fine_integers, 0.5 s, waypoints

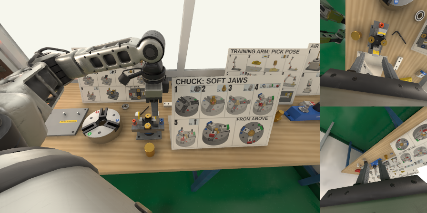R 280 -411 331, 57 0 -82, 0 100 0, 26. L 369 202 183, 0 0 -100, 86 51 0, 50. Base. Head 29 46. Camera 111 39 498, 61 34 -72, 48 -88 0
27991,-41079,33135,50,25390,18,2616,36947,20206,18340,15614,27258,-7,5034,0,0,0,5008,7979

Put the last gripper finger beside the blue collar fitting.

27978,-41080,33128,46,25390,18,2616,35078,20197,22641,15636,27289,-5,5034,-3,-2,0,5007,7978
